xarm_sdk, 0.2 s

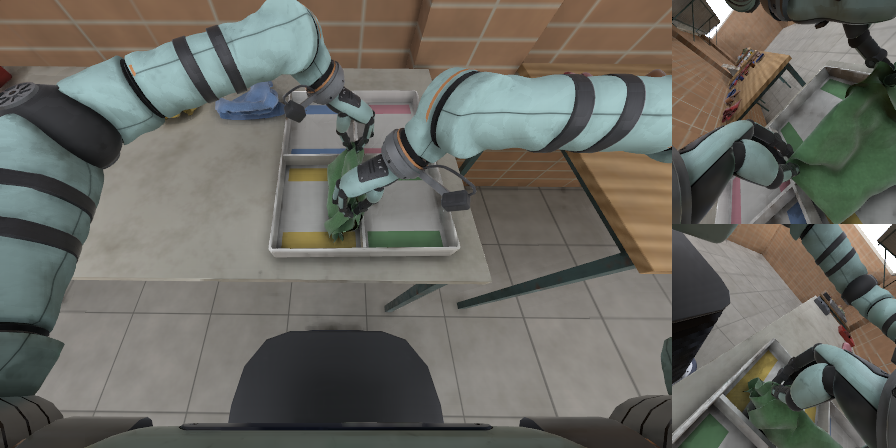R 391 -33 111, 0 2 -100, -4 100 2, 0, tips 13 37 102, 18 47 105, 4 47 104. L 544 -34 110, 0 1 -100, -3 100 1, 0, tips 15 -33 103, 21 -45 105, 4 -46 105. Base. Head 0 49. Camera 195 0 445, 45 0 -89, 0 -100 0
right.set_servo_cartesian([391.4, -32.8, 110.8, 179.0, 0.3, -178.0])
right.set_gripper_position(0)
right.move_thumb(13.1, 37.4, 102.4)
right.move_index(18.3, 46.8, 104.5)
right.move_middle(3.9, 46.7, 104.1)
left.set_servo_cartesian([543.7, -34.4, 110.0, 179.2, 0.0, -178.0])
left.set_gripper_position(0)
left.move_thumb(14.9, -33.0, 103.5)
left.move_index(20.9, -45.0, 104.7)
left.move_middle(3.8, -46.2, 104.7)
base.move(0.0, 0.0, 0.0)
head.move(0.0, 48.7)

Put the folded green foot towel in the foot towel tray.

right.set_servo_cartesian([391.5, -51.9, 106.4, 177.5, 0.3, -178.0])
right.set_gripper_position(5)
right.move_thumb(15.5, 54.3, 94.2)
right.move_index(16.8, 33.9, 98.5)
right.move_middle(4.1, 40.6, 101.1)
left.set_servo_cartesian([542.8, -52.5, 106.5, 177.2, 0.0, -178.0])
left.move_thumb(15.4, -53.5, 94.2)
left.move_index(16.4, -31.1, 97.8)
left.move_middle(4.0, -40.4, 101.1)
